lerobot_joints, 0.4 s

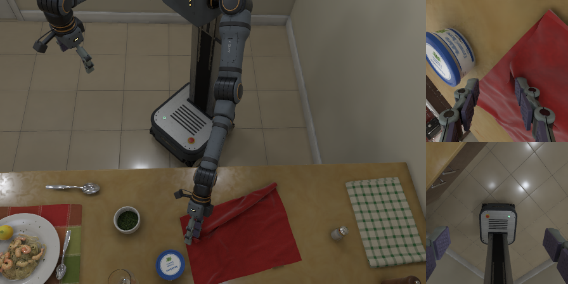R joints 106 -23 11 7 -116 25, 607 27 406, 0 0 -100, 0 -100 0, 106. L joints 45 32 35 18 -42 -106, 692 605 40, 60 34 -72, -77 -1 -64, 45. Torso joints 807. Camera 918 759 1295, -39 -24 -89, -66 75 8
{"right_j1.pos": 106.0, "right_j2.pos": -22.9, "right_j3.pos": 11.1, "right_j4.pos": 6.8, "right_j5.pos": -115.6, "right_j6.pos": 25.1, "right_grip.pos": 100, "left_j1.pos": 45.1, "left_j2.pos": 32.1, "left_j3.pos": 35.0, "left_j4.pos": 18.2, "left_j5.pos": -41.6, "left_j6.pos": -106.2, "left_grip.pos": 42, "t1.pos": 807.1}

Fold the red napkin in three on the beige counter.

{"right_j1.pos": 106.1, "right_j2.pos": -22.9, "right_j3.pos": 10.9, "right_j4.pos": 6.8, "right_j5.pos": -115.6, "right_j6.pos": 25.1, "right_grip.pos": 100, "left_j1.pos": 41.6, "left_j2.pos": 34.1, "left_j3.pos": 44.6, "left_j4.pos": 18.6, "left_j5.pos": -49.1, "left_j6.pos": -101.7, "left_grip.pos": 42, "t1.pos": 807.2}
